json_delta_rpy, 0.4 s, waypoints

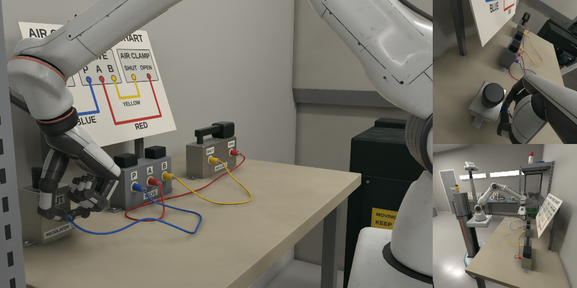R 691 32 39, 20 21 -96, -27 -93 -26, 0, tips 23 50 154, 27 80 156, 9 64 89, -14 61 79, -31 60 72. Base. Camera 146 676 338, 35 -92 -19, -93 -36 0

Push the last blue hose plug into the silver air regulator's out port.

{"arm": {"position": {"x": 7.6, "y": -0.2, "z": 1.1}, "rotation": {"roll": 0.0, "pitch": 0.0, "yaw": -0.5}, "thumb": {"thumb_x": 4.9, "thumb_y": 16.0, "thumb_z": -8.0}, "index": {"index_x": 2.5, "index_y": -15.2, "index_z": -9.1}, "middle": {"middle_x": 0.0, "middle_y": -0.6, "middle_z": 0.3}, "ring": {"ring_x": -0.5, "ring_y": -0.2, "ring_z": 0.0}, "little": {"little_x": 0.5, "little_y": -0.1, "little_z": 0.1}}, "base": {"forward": -0.1, "left": 0.0, "turn_left": 0.0}}
